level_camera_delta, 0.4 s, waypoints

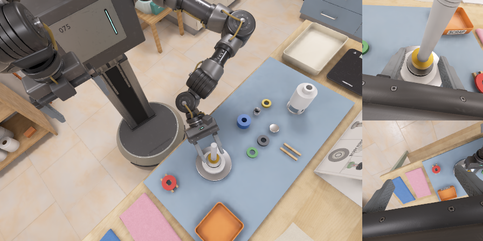R -290 410 273, 0 100 0, 82 0 57, 110. L 20 741 238, 36 54 -76, -91 0 -42, 59. Base. Camera 840, -11 88 45, 99 12 0

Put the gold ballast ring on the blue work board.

R500500500 L504501493500500500494 B500500500
